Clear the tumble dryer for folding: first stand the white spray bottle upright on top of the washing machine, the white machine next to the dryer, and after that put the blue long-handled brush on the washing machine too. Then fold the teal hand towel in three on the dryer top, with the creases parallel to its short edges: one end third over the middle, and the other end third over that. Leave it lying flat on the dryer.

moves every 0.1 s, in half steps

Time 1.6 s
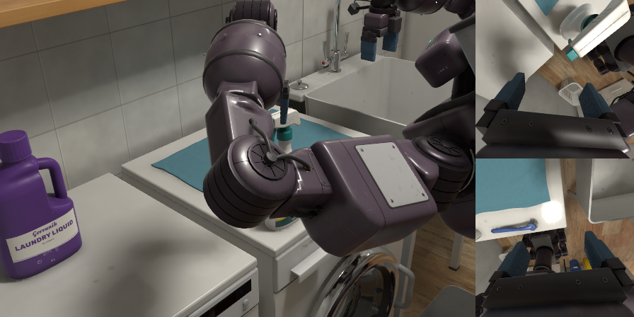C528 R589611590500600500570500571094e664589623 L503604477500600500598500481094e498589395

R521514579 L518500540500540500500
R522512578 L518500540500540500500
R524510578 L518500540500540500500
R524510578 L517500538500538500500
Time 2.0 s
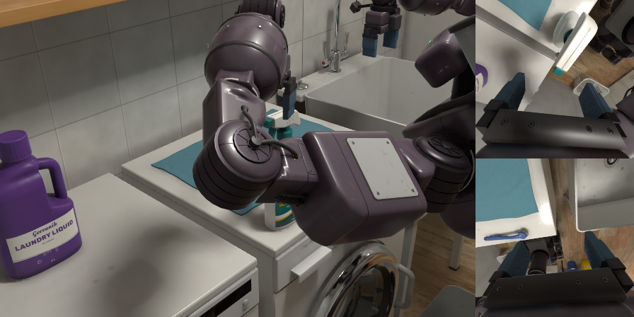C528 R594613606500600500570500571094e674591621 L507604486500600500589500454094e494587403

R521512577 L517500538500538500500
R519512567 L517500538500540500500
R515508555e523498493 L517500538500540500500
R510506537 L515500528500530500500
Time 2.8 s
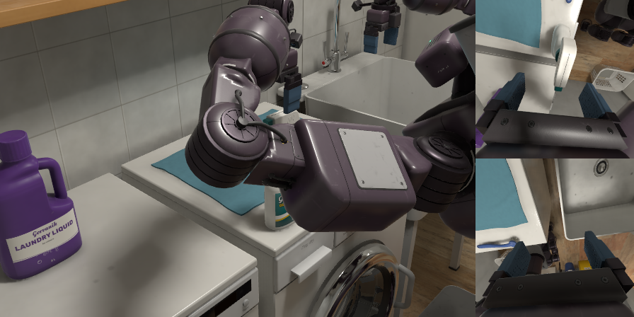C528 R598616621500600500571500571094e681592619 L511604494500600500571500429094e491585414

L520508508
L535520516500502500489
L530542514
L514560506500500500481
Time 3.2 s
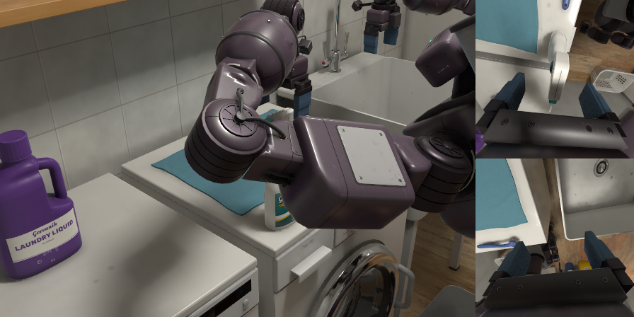C528 R598616621500600500571500571094e681592619 L517610497500600500570500429094e490585416

L503566501500500500500
L502558499
L500536500
L500514500
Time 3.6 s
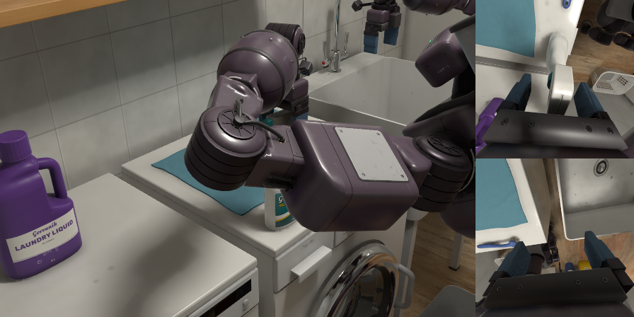C528 R598616620500600500571500571094e681592619 L517620497500600500570500429075e490586415

hold
L500500500500500500460
L500500500500500500460
R500500500 L500500500500500500460
hold
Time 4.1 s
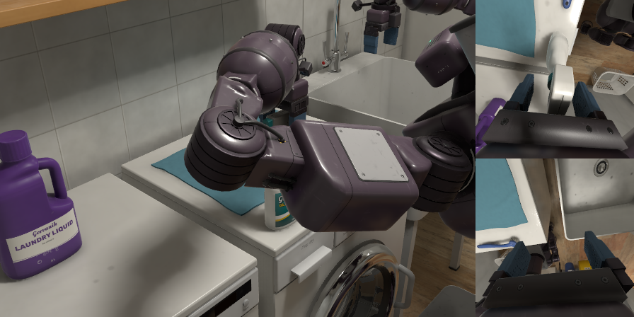C528 R598616620500600500571500571094e681592619 L517620497500600500570500429060e490586415

L500498500500500500460
L500500500500500500460
L500500500500500500465
hold
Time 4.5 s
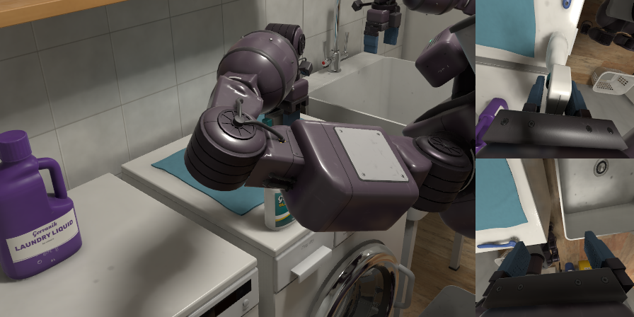C528 R598616620500600500571500571094e681592619 L517620496500600500570500429035e490586415

hold
hold
L500496500
L500478500
L500456500
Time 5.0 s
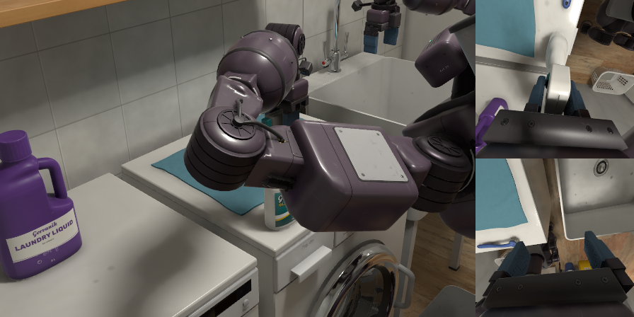C528 R598616620500600500571500571094e681592620 L517619496500600499570500429032e490586415

L500440500
L502438499
L500460500e497496508
L500482500e497502504
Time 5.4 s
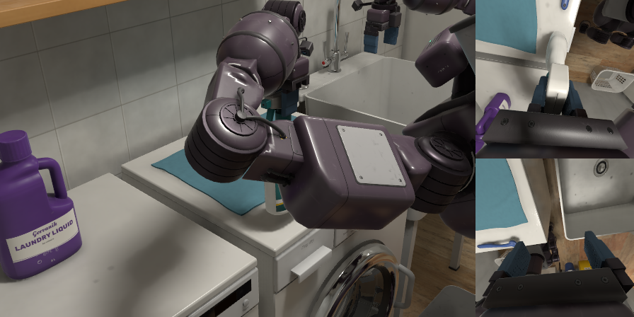C528 R598616620500600500571500571094e681592619 L517608496500600499570499429024e490584416

Le497504499
hold
hold
L472496490
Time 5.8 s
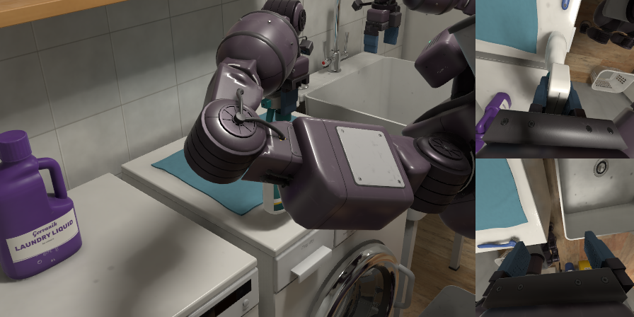C528 R598615620500600500571500571094e681592620 L517608496500600500570500429024e490585416

L440498479
L413496466
L404494462
L398494460
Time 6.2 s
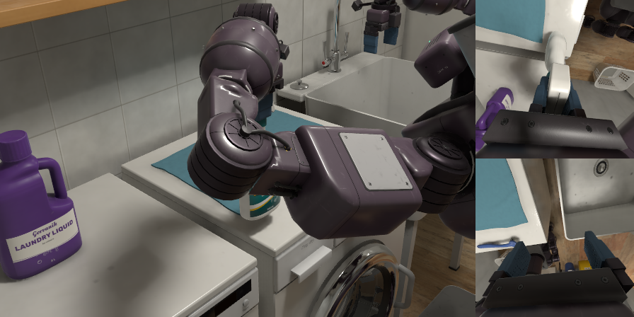C528 R598616620500600500571500571094e681592620 L501608491499600500570500429024e492587408

L396496459
L395498457
L396496459
L396496459
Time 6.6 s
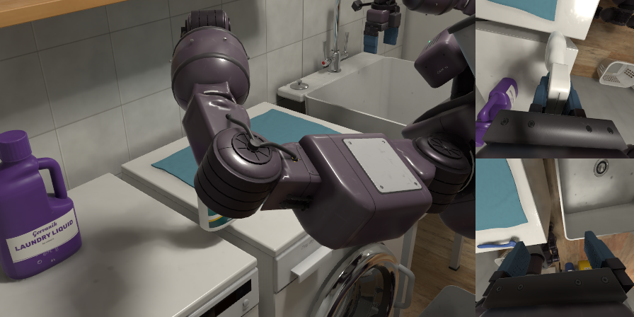C528 R598616620500600500571500571094e681593620 L480609483499600500570500429024e495589401

L396494459501500497500
L396496459
L397496461
L395496462
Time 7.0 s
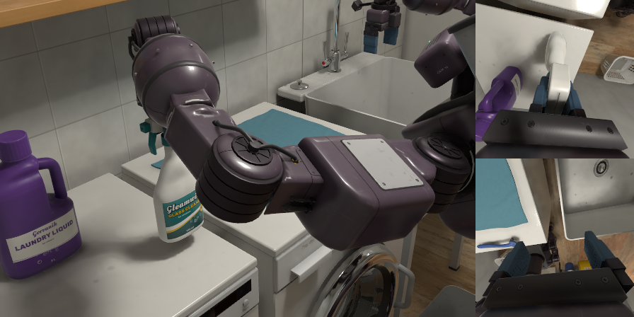C528 R598616620500600500571500571094e681593620 L458609474500600500570500429024e495590400

L395494462
L395494462
L399496462
L410506465
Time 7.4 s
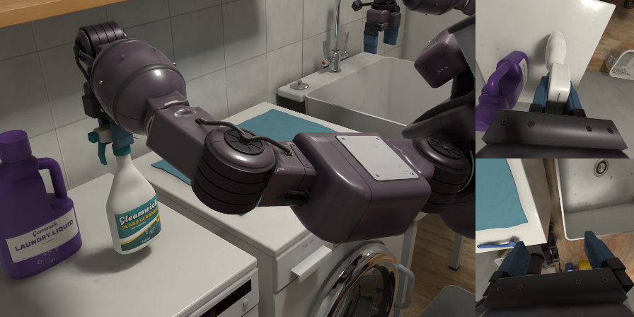C528 R598616620500600500571500571094e681593620 L436609466500600500570500429024e493589405

L425516473
L451526483
L473532491
L490536498
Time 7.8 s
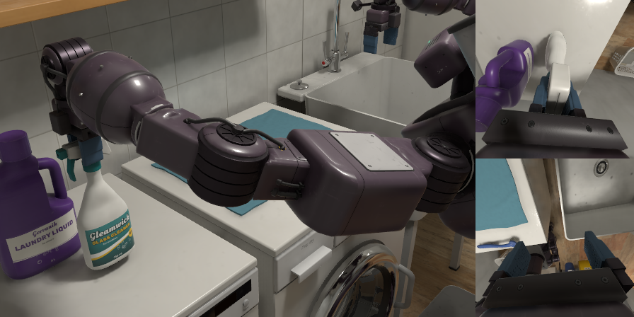C528 R598616620500600500571500571094e681593620 L425615462499600500570500429024e491590409

L498538501500500500540
L501526502500500500540
L502512499499500498540
L497512499501500497540
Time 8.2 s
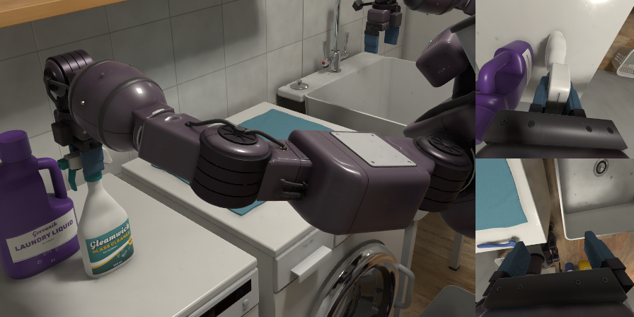C528 R599616620500600500571500571094e681592619 L425619462498600500570501429024e491590408

L497512499501500497540
L499508498499500498539
hold
hold
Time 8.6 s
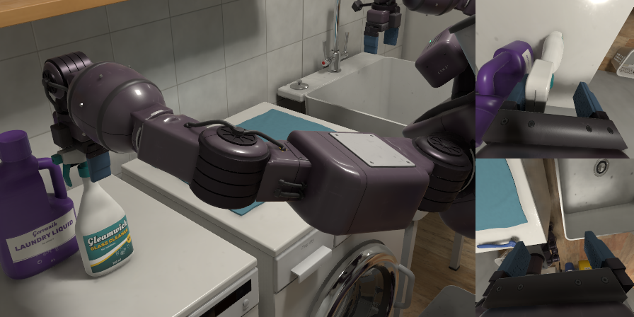C528 R598616620500600500571500571094e681593620 L424620462499600500570501429075e491590408

hold
L506504495
L511504490
L513502486
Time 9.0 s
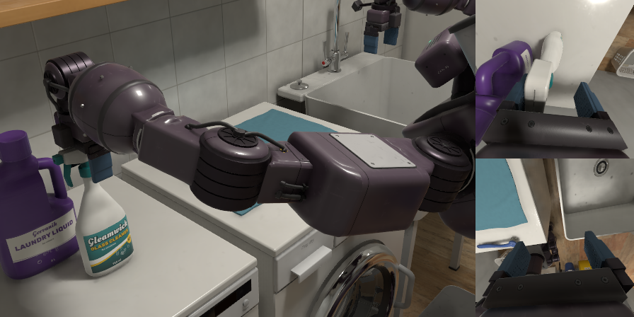C528 R598616620500600500571500571094e681593620 L425620461499600501570501429075e492591406

L513502486
L511496487
L510490488
L506490495
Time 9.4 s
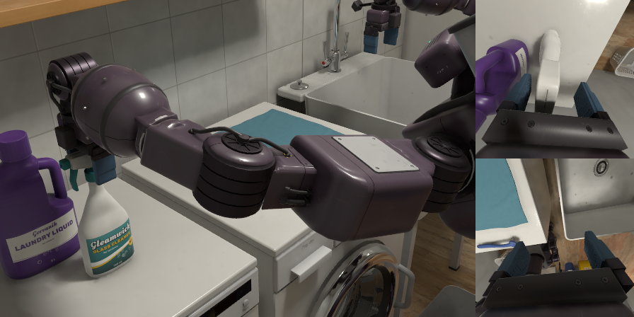C528 R598616620500600500571500571094e681593620 L427619459500600500570500429075e493591403

hold
hold
hold
hold
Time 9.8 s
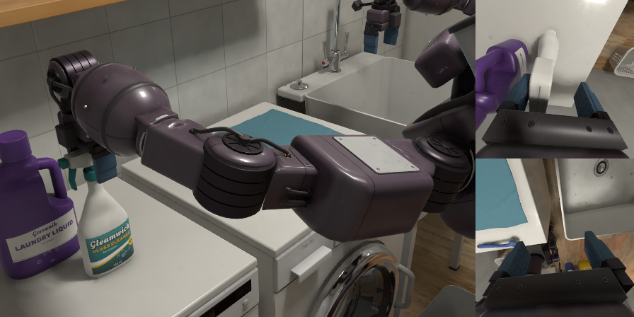C528 R598616620500600500571500571094e681593620 L428618459500600500570500429075e493591403

hold
hold
L500474500
L503446501
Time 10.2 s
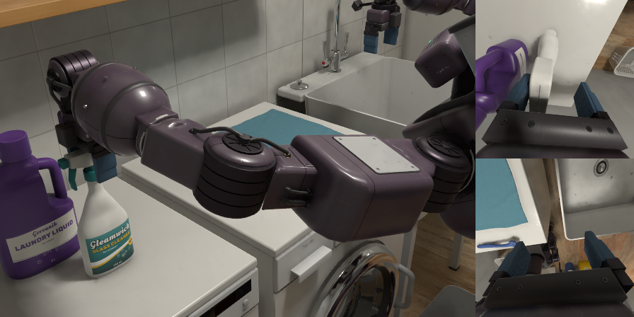C528 R598616620500600500571500571094e681593620 L428617458500600500570500429075e493591404

L514420502
L531416504500500500495
L564442510
L594476517500500500491
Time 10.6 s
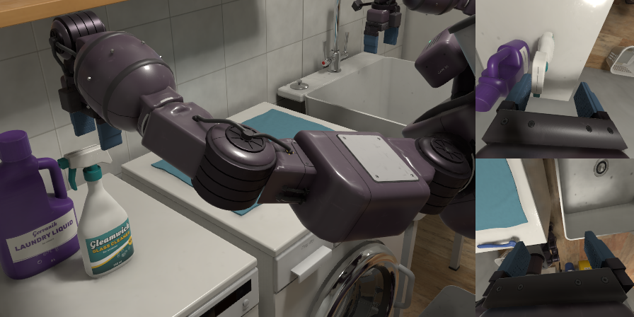C528 R598616620500600500571500571094e681592620 L434601460500600500570500429075e493589404

L612498517
L615502517500500500496
L615502517
L613502518
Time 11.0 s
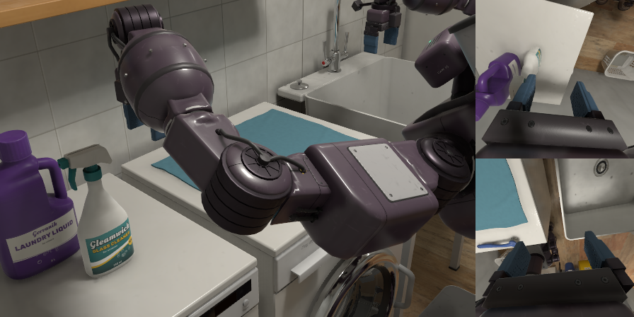C528 R598616620500600500571500571094e681593620 L457601463499600500570501429062e497592394

L599502517
L576502513e511500486
L544502507
hold
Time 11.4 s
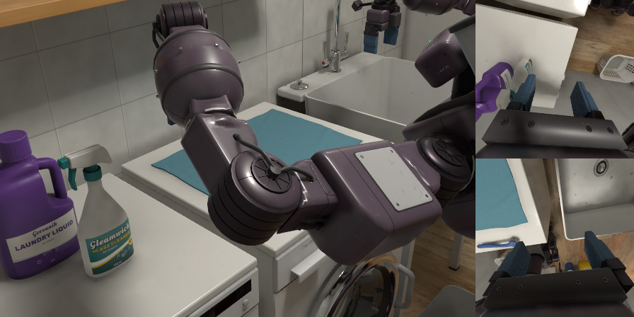C528 R598616620500600500571500571094e681592620 L473601466499600500570501429062e499592391

L503502501
hold
hold
hold
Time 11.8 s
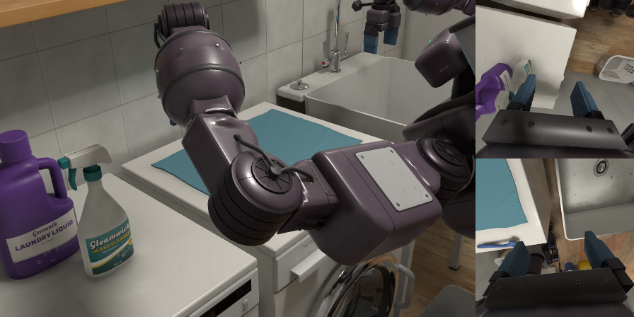C528 R598616620500600500571500571094e681592620 L474601466500600500570500429062e499593391

hold
hold
L499502498500498500500
hold
L500504496500496500500
